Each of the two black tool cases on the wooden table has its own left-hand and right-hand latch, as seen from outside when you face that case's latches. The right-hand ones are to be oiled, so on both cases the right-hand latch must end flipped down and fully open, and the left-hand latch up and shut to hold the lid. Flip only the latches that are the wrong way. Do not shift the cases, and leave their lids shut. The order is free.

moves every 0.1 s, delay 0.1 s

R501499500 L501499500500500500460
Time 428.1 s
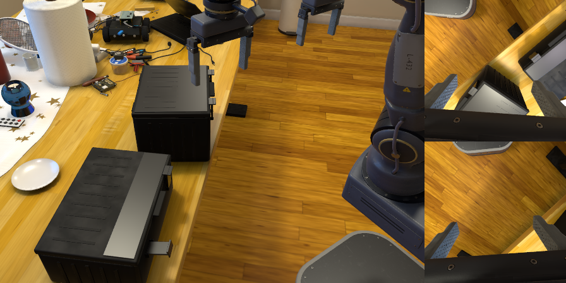C541 R573612491500600500417500444110e650541484 L506600422500600500417500444110e570532378

L500504494502498501460
L498512485504494503460
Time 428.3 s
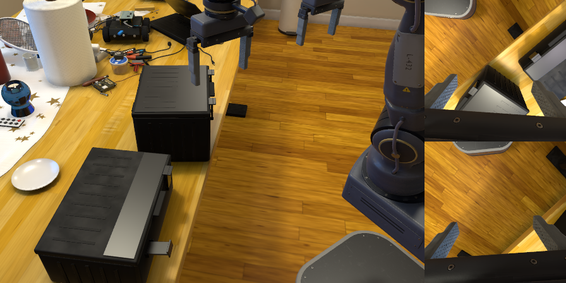C541 R573612491500600500417500444110e650541484 L506600422500600500417500444110e570532378

R502500499 L495520475506491505460
L492526469507489506460
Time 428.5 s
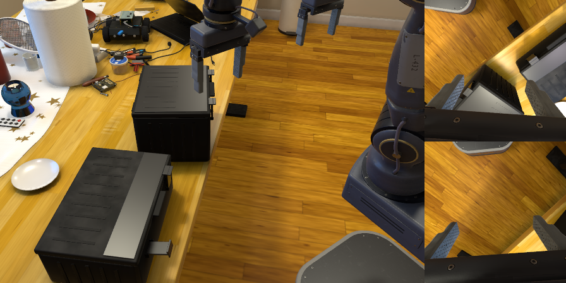C541 R573612491500600500417500444110e650541484 L505604418497600504420500440083e572532377

L491529465507488506460
L491528464507488506460
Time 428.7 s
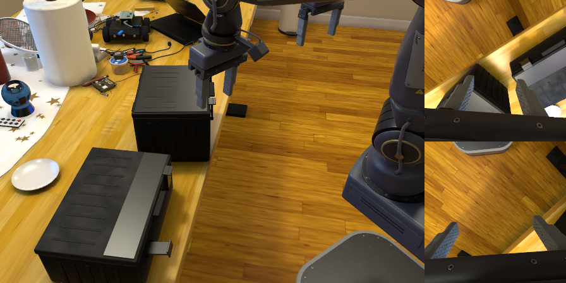C541 R573612491500600500417500444110e650541484 L502611411492599509426500433055e575532375

L491528464507489507460
L491528465507489507467
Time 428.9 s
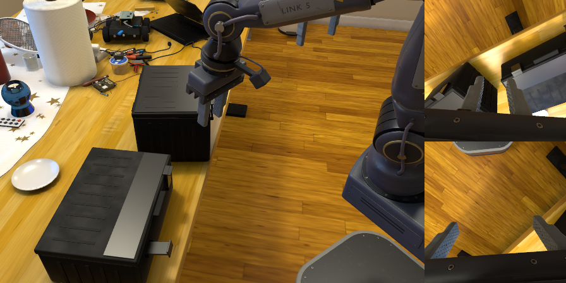C541 R573612491500600500417500444110e650541484 L500617403487598514432501426026e577531374

L490528465508488506500
L490528466508488506500
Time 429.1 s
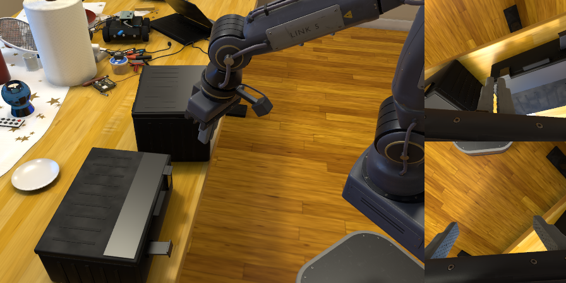C541 R573612491500600500417500444110e650541484 L497624395481597518439503421000e578531374

L490528465507489507500
L490527465507489507500
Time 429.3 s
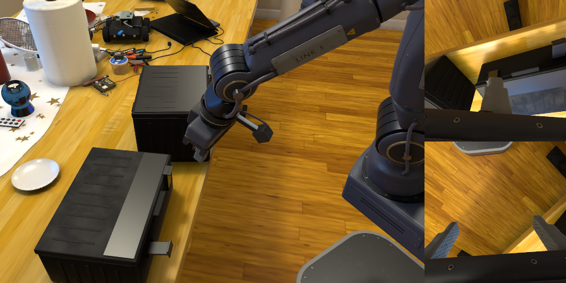C541 R573612491500600500417500444110e650541484 L495630387475594522446505416000e576531375

L490527465507488506500
L490527465507488506500
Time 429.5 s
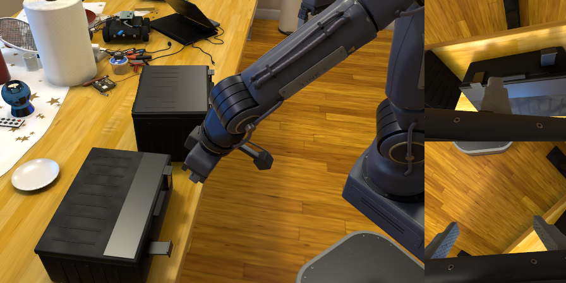C541 R573612491500600500417500444110e650541484 L492637380468592525453508412000e571532377

L489528465507489506500
L489528464507489507500
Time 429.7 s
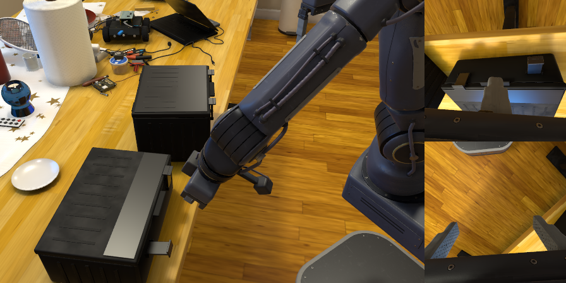C541 R573612491500600500417500444110e650541484 L490643372462589526461511408000e565534378

L490524468507489507500
L493517476506490506500
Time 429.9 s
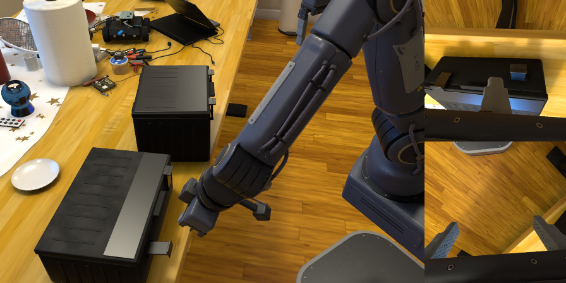C541 R573612491500600500417500444110e650541484 L487650364456586527469514406000e556539378

R502499500 L496510485504493504500
hold
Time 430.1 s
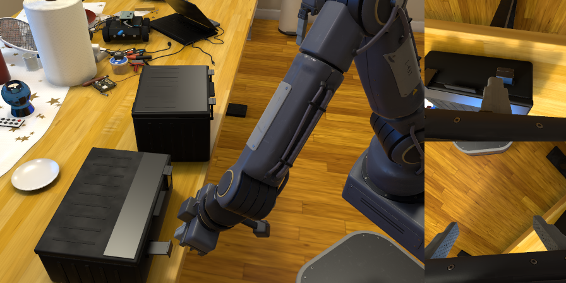C541 R573612491500600500417500444110e650541484 L486653359451583528475517405000e551542376

L500499500
hold
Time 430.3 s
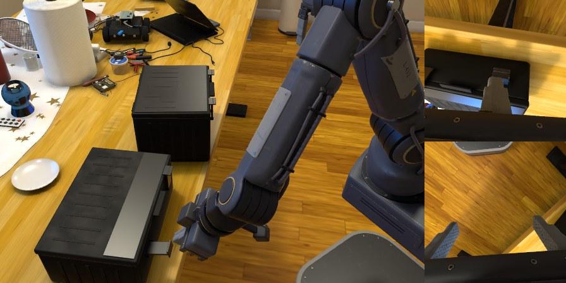C541 R573612491500600500417500444110e650541484 L485654359450582528476517405000e550543375

L501499500
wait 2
L502498500
L503498500
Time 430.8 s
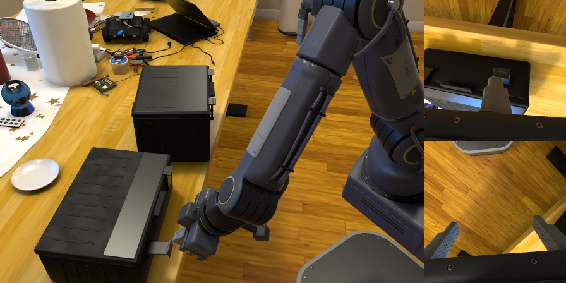C541 R573612491500600500417500444110e650541484 L485654359450582528475517405000e550543375

hold
hold
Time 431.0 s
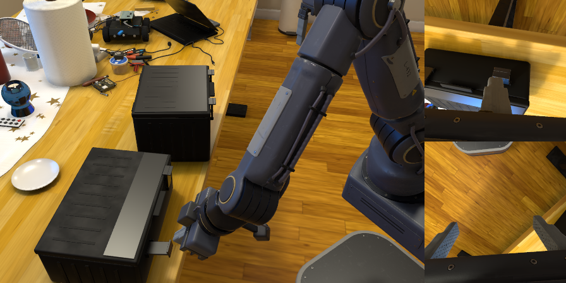C541 R573612491500600500417500444110e650541484 L485653359450582528475517405000e550543375

L501501499
L502512498
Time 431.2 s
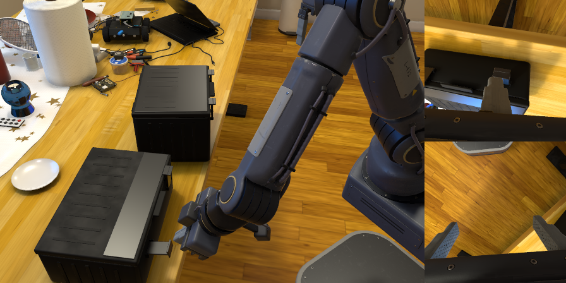C541 R573612491500600500417500444110e650541484 L486653359450582528475517405000e550543375

L502523498
L499527499
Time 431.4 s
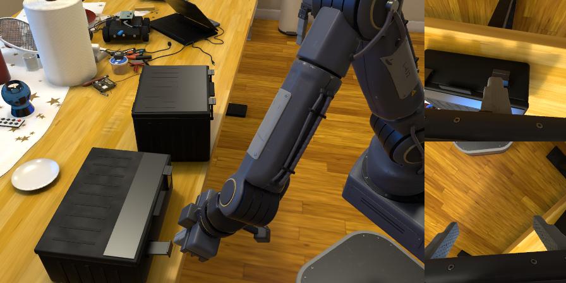C541 R573612491500600500417500444110e650541484 L486656358450582528475517405000e548544374

L495525500
L491524501
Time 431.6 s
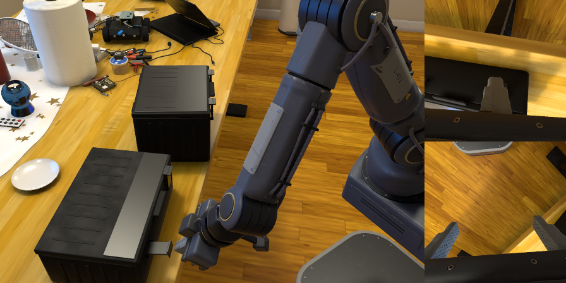C541 R573612491500600500417500444110e650541484 L485662358450582528475517405000e544548373

L490518500
L494503501
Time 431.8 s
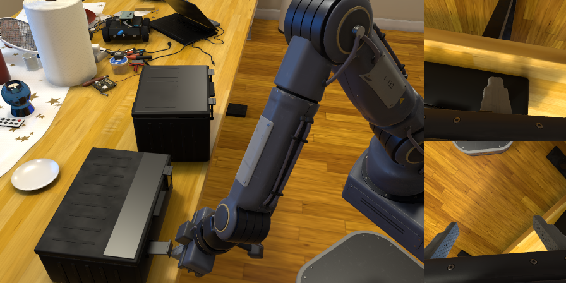C541 R573612491500600500417500444110e650541484 L483668358450582528475517405000e539552372

L499487501
L500480501
